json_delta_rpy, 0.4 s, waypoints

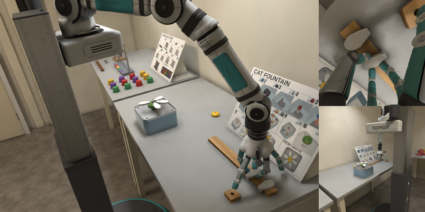R 424 -481 32, 0 0 -100, 11 99 0, 32, tips 0 -18 148, 112 -36 130, 15 23 149, -15 22 149, -86 -28 147. Base. Camera -122 -983 686, 36 82 -45, 87 -46 -14

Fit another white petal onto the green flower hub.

{"arm": {"position": {"x": -1.8, "y": 2.0, "z": 18.6}, "rotation": {"roll": -0.2, "pitch": 0.0, "yaw": 0.0}, "grip": 0.11, "thumb": {"thumb_x": 0.0, "thumb_y": 5.2, "thumb_z": -3.9}, "index": {"index_x": -0.1, "index_y": 0.0, "index_z": 0.1}, "middle": {"middle_x": 0.1, "middle_y": -0.9, "middle_z": 0.1}, "ring": {"ring_x": 1.4, "ring_y": -2.5, "ring_z": -0.7}, "little": {"little_x": -0.2, "little_y": -0.2, "little_z": -0.5}}, "base": {"forward": 0.0, "left": 0.5, "turn_left": 0.0}}
